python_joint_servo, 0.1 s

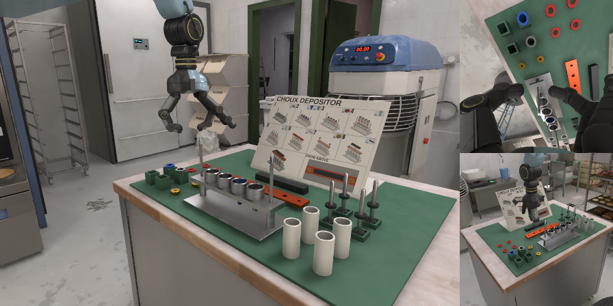R joints -46 56 -20 106 40 26 31, 599 326 1102, 0 0 -100, 84 -55 0, 43, tips 0 -34 158, 30 124 157, 0 32 160, -30 124 157. Torso joints 894. Camera -15 -260 1277, 78 56 -28, 58 -82 -2
arm.servo_j([-0.811, 0.975, -0.341, 1.845, 0.703, 0.446, 0.543])
arm.gripper.move(0.043)
arm.move_thumb(0.000, -0.034, 0.158)
arm.move_index(0.030, 0.124, 0.157)
arm.move_middle(0.000, 0.032, 0.160)
arm.move_ring(-0.030, 0.124, 0.157)
torso.move(0.894)

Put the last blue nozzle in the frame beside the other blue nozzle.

arm.servo_j([-0.896, 1.049, -0.392, 1.722, 0.729, 0.515, 0.737])
arm.move_index(0.030, 0.125, 0.157)
arm.move_ring(-0.030, 0.125, 0.157)
torso.move(0.893)
